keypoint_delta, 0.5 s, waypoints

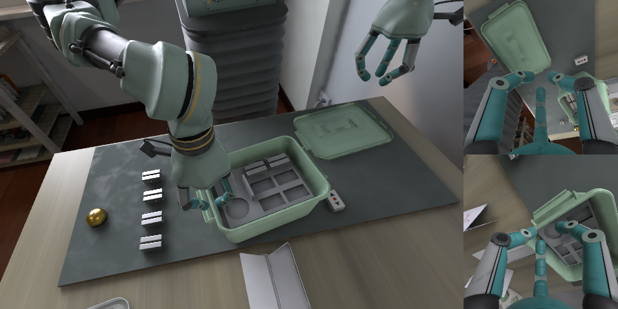R -67 381 215, 2 100 -5, 72 2 69, 28, tips 0 -16 147, 30 17 146, -14 8 147. L 295 293 452, 0 100 0, 35 0 -94, 23, tips 0 20 146, 17 -10 146, -17 -10 146. Base. Camera 554, -5 76 64, 100 7 0

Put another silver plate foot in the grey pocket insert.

R378527463496501516494500504t500500500i499500500m500500500 L500500500499500500499500500t500500499i500500500m500500500 B500500500
